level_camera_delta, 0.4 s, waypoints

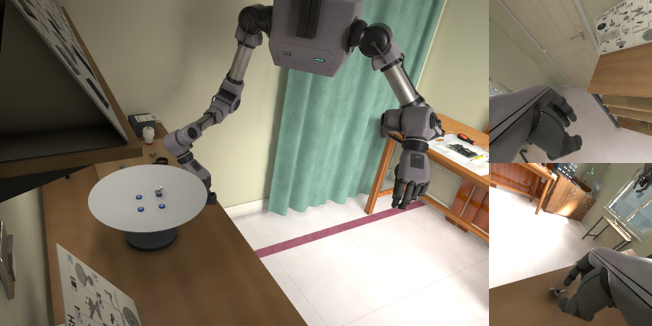R -101 839 1199, 0 100 0, 90 0 -43, 9, tips 15 29 124, 22 63 126, 5 43 74, -11 40 66, -27 37 59. L 464 550 812, 0 100 0, 23 0 97, 23, tips 15 -28 124, 22 -66 125, 5 -65 125, -11 -40 66, -27 -38 60. Base. Camera 857, 4 50 86, 100 -9 0

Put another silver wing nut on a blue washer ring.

R500501500500500500494t500505500i499495500m500500500r500500499l500500500 L500500500500500500501t500500500i500500500m500500500r500500500l500500500 B500500500
